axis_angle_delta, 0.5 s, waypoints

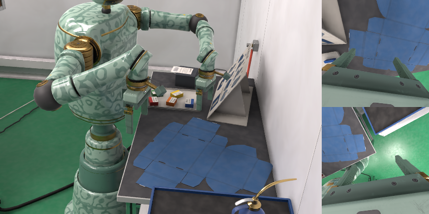R 362 -440 1211, 0 0 -100, 0 -100 0, 110. L 464 69 1028, 4 -7 -100, -16 -99 6, 110. Base. Camera 788 -1457 1912, -28 81 -51, 94 34 3

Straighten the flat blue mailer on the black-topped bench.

right position: 0.0 0.0 0.0
left position: -0.7 1.2 -0.3; rotation: 0.77 0.54 0.34 4.2
base: 0.0 0.0 0.0
